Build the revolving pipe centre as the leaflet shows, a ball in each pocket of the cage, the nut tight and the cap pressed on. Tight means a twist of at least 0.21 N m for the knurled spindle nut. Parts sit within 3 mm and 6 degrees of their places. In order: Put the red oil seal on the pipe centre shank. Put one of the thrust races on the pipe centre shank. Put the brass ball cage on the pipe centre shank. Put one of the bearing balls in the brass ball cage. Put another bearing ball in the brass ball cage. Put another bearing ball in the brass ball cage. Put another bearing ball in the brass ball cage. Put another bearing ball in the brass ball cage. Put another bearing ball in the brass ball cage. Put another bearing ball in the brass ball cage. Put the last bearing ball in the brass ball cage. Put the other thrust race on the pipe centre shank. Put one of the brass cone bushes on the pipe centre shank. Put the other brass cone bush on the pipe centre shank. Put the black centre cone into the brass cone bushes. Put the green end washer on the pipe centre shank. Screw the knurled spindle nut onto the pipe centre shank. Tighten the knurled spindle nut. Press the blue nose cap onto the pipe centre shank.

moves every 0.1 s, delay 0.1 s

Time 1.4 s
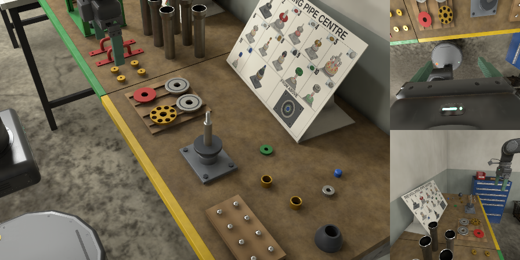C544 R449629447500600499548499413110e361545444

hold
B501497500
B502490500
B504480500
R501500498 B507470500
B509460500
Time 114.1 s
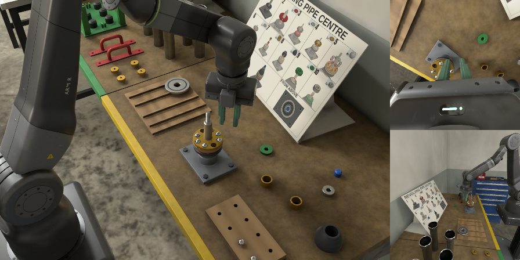C544 R517676437500600499596500474022e454557406

R501500472500496500500
R499501472500494500500
R499501473500491500500
R499501473499490500504
R500501472499490500500
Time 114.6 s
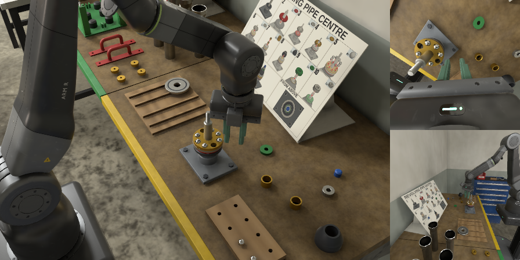C544 R518677422500600500599500483022e455556400

R499501472500489500500
R499502472500489500500
R499503472500489499505
R500504471500489499500
R500503471500489500497
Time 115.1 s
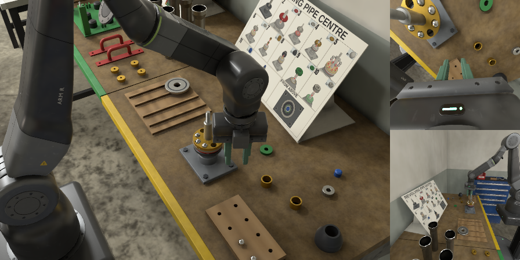C544 R519679405501600500600499506027e456554392

R500504472499490500500
R500504473499490500500
R500505473500490500500
R500506473500490500500
R500507474500491500500
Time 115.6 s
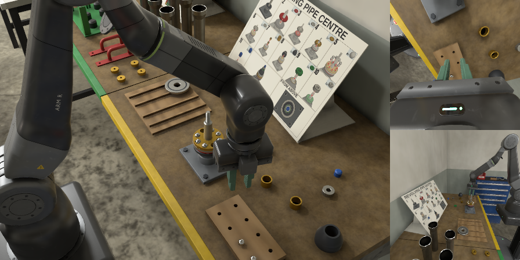C544 R520681391501600500597499524024e458554388

R499508474500491499500
R499508474499491499500
R499509475499491500505
R499511476500492500500
R499514478500493500500
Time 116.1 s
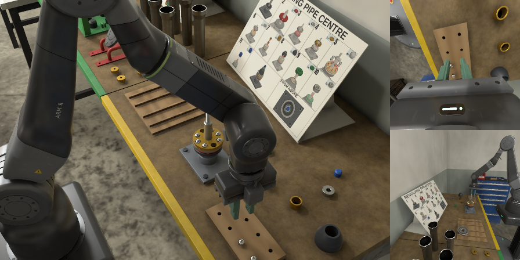C544 R520686377501600500591499541024e462556383

R499518482500494500500
R499521487499496500497
R499519493499498499500
R499515498
R499509501
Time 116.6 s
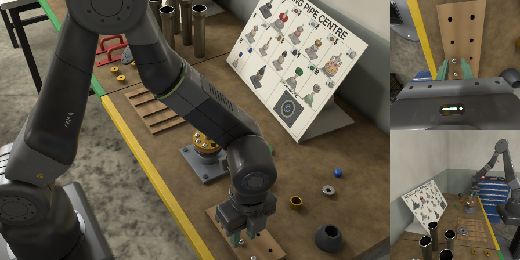C544 R520697368501600500587499550026e472561380

R498504501500500500500
hold
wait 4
R499499501
hold
hold
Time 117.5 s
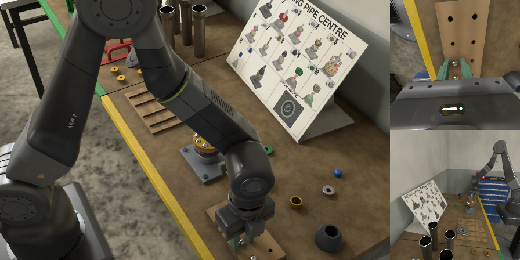C544 R520699369501600500587499550026e473562380

hold
R499499500500500500482
hold
hold
R499500500
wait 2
R500500500500500500495
hold
R500500500500500500504
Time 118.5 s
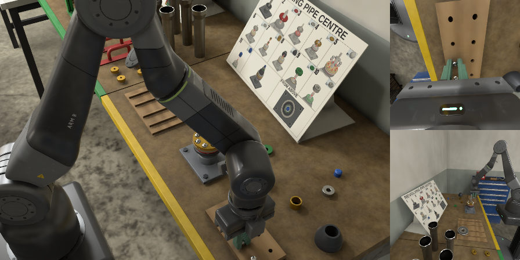C544 R520698369501600500587499550012e473561380

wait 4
R500495500
R500488501
R498481503
R497478507
R496479513
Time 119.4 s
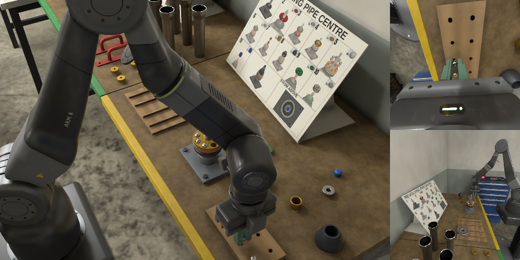C544 R520694369501600500587499550012e469559380

R495483519
R495486523
R495487524
R496488524
R495489524
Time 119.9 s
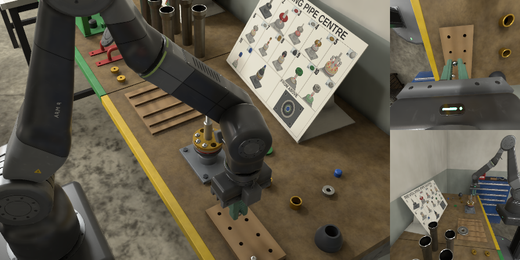C544 R518684381501600500587499550012e458554384

R495491524
R495492524
R495493524
R495493524
R495493524
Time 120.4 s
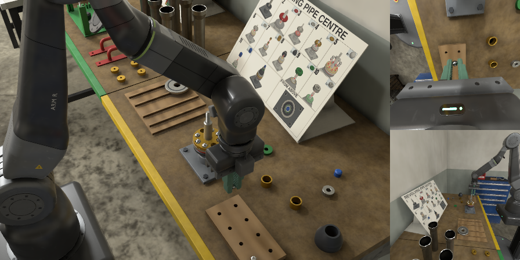C544 R516680393501600500587500550012e454553388

R494494525
R494496525
R494497526
R494498526
R494499525
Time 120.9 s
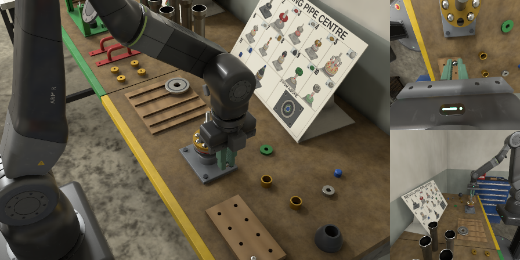C544 R512677408501600500587499550012e450552393

R494499525
R493498525
R492499525
R491500523
R492504516
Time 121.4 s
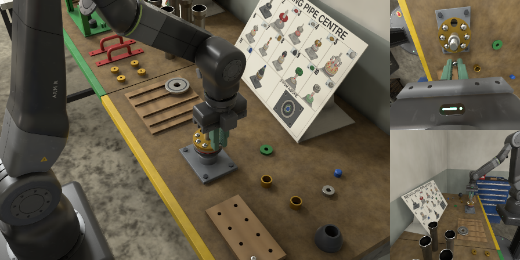C544 R509677421501600500587499550012e448553398

R494507509
R497506503
R500503501
hold
hold
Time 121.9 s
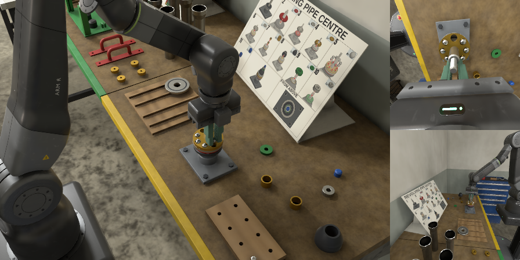C544 R507680426501600500587499550012e449554401

hold
hold
R499500499
R499500498
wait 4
R499501499
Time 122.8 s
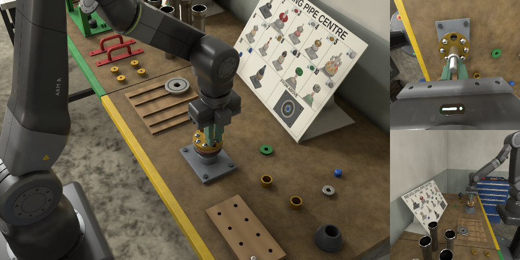C544 R507680425501600500587499550012e449554400

hold
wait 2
R499500500500500500514
R499500500500500500506
hold
hold
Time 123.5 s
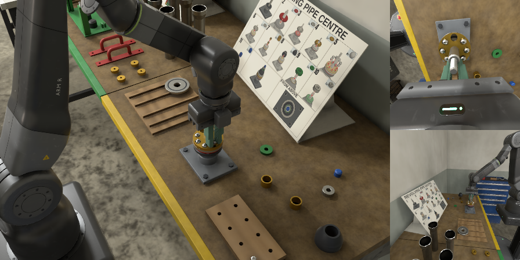C544 R507680425501600500587500550024e449554401

R500499499
hold
hold
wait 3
R500494498
R501489495500500499503
